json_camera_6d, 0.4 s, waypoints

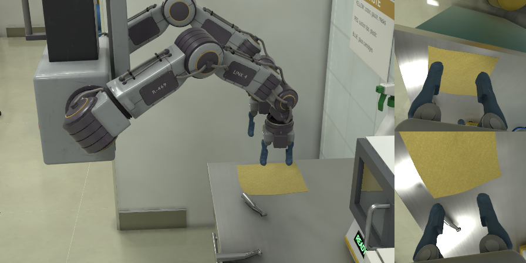R 198 69 1489, 0 85 52, 100 0 1, 48. L 182 -1 1648, 1 96 29, 100 -1 0, 49. Base. Camera 773, -1 -91 -41
{"right": {"position": [0.198, 0.069, 1.489], "rotation": [-0.007, -0.522, 0.853, 1.000, -0.005, 0.006], "gripper": 0.048}, "left": {"position": [0.182, -0.001, 1.648], "rotation": [-0.002, -0.288, 0.958, 1.000, -0.009, 0.000], "gripper": 0.049}, "base": [0.000, 0.000, 0.000]}

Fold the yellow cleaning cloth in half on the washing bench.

{"right": {"position": [0.209, 0.080, 1.490], "rotation": [-0.095, -0.532, 0.841, 0.995, -0.046, 0.084], "gripper": 0.048}, "left": {"position": [0.194, 0.012, 1.643], "rotation": [-0.088, -0.277, 0.957, 0.996, -0.047, 0.078], "gripper": 0.049}, "base": [0.000, 0.000, 0.000]}
